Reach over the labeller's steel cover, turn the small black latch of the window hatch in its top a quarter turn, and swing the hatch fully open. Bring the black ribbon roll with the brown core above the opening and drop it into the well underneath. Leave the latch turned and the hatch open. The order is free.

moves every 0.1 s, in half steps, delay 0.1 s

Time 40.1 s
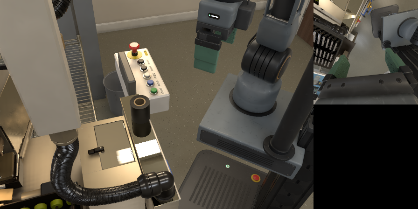C545 R527578362500600500547500588094e580551424

hold
R489506500500504500500
R470516498500510500500
R446532494500516500500
R425546489500520500492
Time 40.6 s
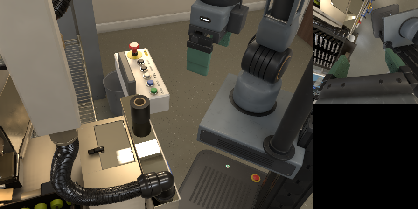C545 R523581362500600500552500586094e579551423

R412556490500522500500
R408562492500524500493
R407564493500526500500
R407566490499528501492
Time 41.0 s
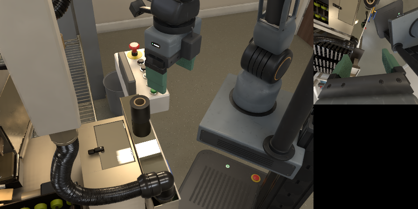C545 R505593360501600500565499576079e570553416

R408568489500528503500
R412568487501528501493
R414574489500528500500
R417576489499526501492
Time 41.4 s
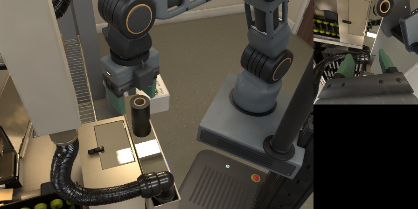C545 R488605358501600501578499563064e556559408

R422582492500526503500
R431588492500526503500
R442590492499526501500
R455584494499524501500
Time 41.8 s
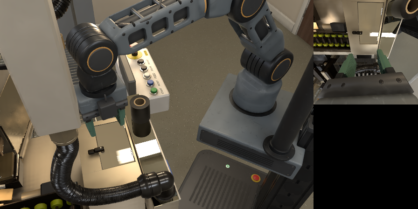C545 R472622356500600500588499547056e543567402

R469570497500522500500
R480560500500520500500
R489542500499514501500
R496526499500508503500
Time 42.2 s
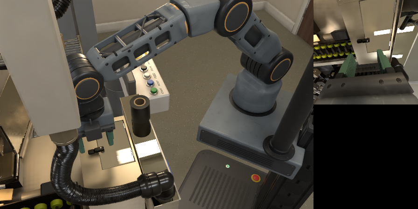C545 R464637356501600500595499532056e536574399

R499514499
R500508500
R500502500
hold
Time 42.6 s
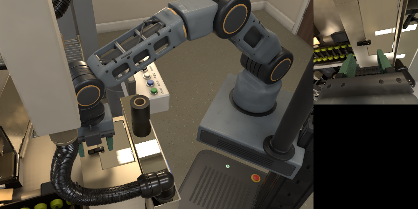C545 R464642355500600500596500529056e535575398

hold
hold
R499516504
R497534506500500500497
R497544508
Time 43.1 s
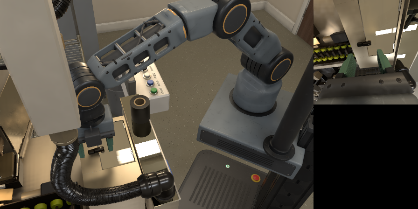C545 R464644356500600500596500529056e535575398

R498542507500500500504
R500534506
R500524503
R500512500
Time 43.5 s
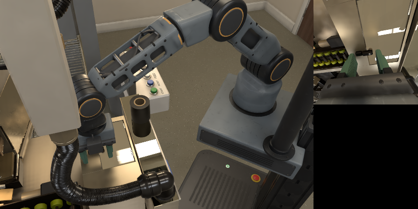C545 R463651357500600500596500529050e533577398

hold
hold
R500500500500500500460
R500500500500500500460
R499502501500500500460
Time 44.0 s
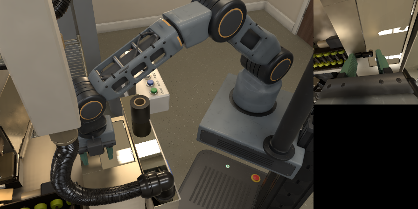C545 R463653357500600500596500529050e533577398

R499502501500500500460
R501502501500500500490
R501502501500500500490
R501502501500500500490
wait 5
R503502500500488500500
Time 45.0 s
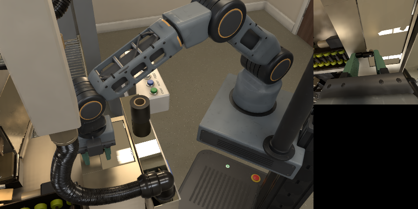C545 R463653357500600500596500529041e533577398

R504502499500472500500
R507502499500454500500
R510502499500442500500
R511502497500434500500
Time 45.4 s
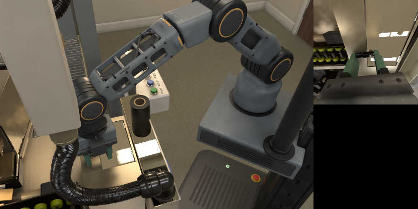C545 R464653356500600500589500546041e533577398

R513502499500430500500
R513502502500428500500
R511502503500428500500
R511500503500430500500
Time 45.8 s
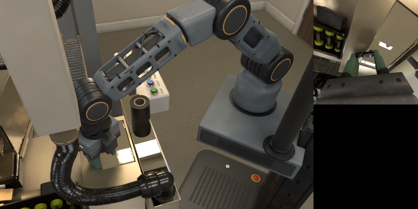C545 R467653356500600500556500583041e535575398

R510500504500430500500
R508500506500430500500
R507500507500432500500
R506500506500442500500
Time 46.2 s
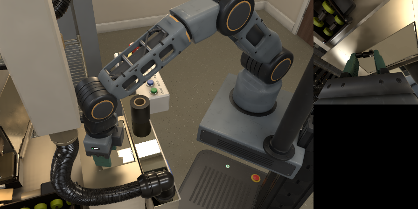C545 R469653357500600500508500600041e537573399

R504500504500452500500
R500500503500468500500
R499500501500480500500
R500492500499490501500
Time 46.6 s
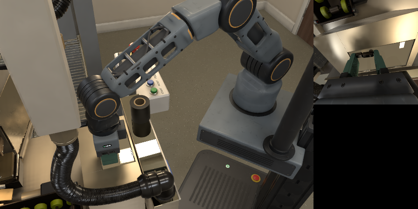C545 R470653358500600500474500597041e537572400

R503482500499496504500
R510466502497496508500
R517458503497496511500
R525456506497498511500
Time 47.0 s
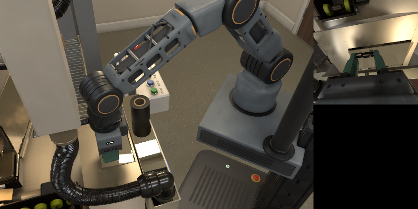C545 R471650359497600500469499595041e540570401

R537458509498498513500
R545466512500498511500
R551474512498500510500
R555486513498502510500
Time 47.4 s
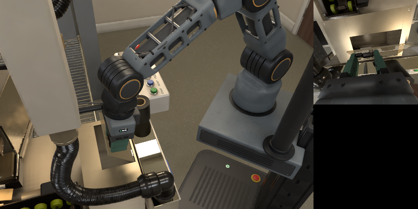C545 R477641361485599499468496595042e550562405

R556494515500500508500
R552502513501500507500
R544510511500502506500
R532512508497502503500
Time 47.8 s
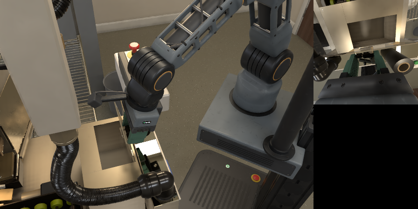C545 R487638364476597500470493595041e561556411

R525512506499500501500
R514510503500500500500
hold
hold
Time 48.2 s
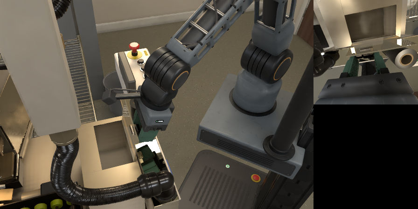C545 R491639365472596499471493595041e565554413

R503508500500500497514
R503508500500500497511
hold
hold
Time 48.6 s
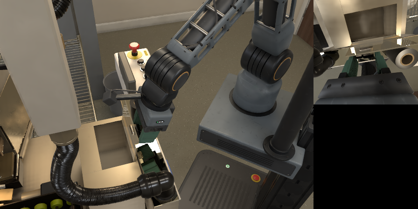C545 R492639365473596499471493595049e565554413

hold
R500498500
hold
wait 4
R506484500
